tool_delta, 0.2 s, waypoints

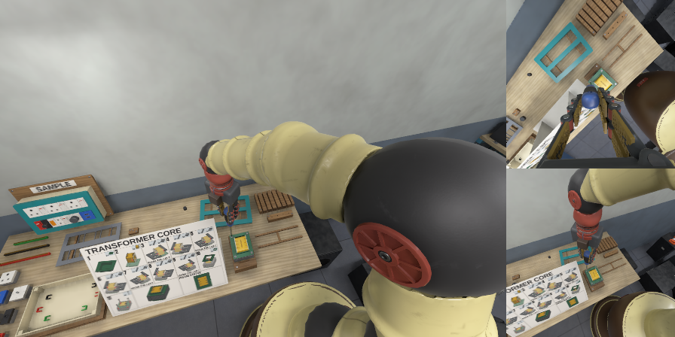R -85 641 356, 0 100 0, 86 0 -51, 31. Base. Camera 1687, 0 75 66, 100 0 0

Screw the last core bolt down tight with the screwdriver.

R500501505500500500495 B500500500
